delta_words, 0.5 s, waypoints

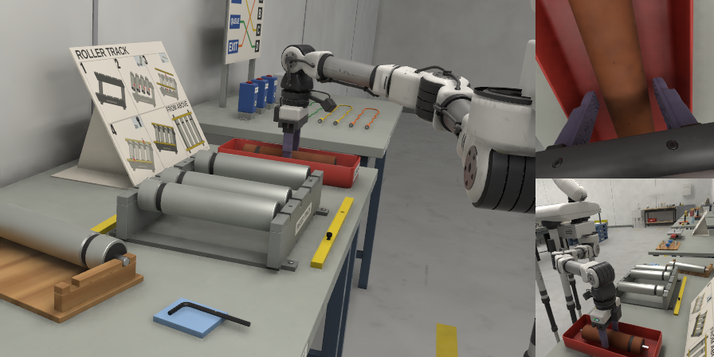R 83 334 1424, 1 100 1, -26 1 -97, 62. Base. Camera 377, 2 27 96, 100 -9 0

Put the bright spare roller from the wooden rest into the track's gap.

R left 21 up 94 near 46 ccw 12 B500500500
